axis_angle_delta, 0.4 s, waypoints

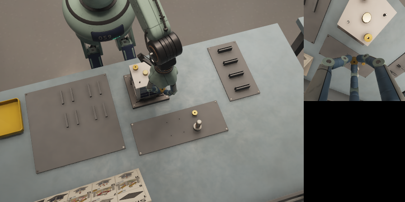R 477 114 153, 0 0 -100, -8 100 0, 14, tips 0 -15 145, 12 7 145, -13 7 146. Base. Camera 934 -64 1136, -39 12 -91, 29 96 0

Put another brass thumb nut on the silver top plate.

position: -3.6 -3.5 0.8; rotation: 0.00 0.01 1.00 43.7; gripper: 0.0; thumb: 0.0 1.0 -0.5; index: -1.3 -0.6 -0.7; middle: 1.4 -0.8 -0.8
base: 0.0 0.0 0.0
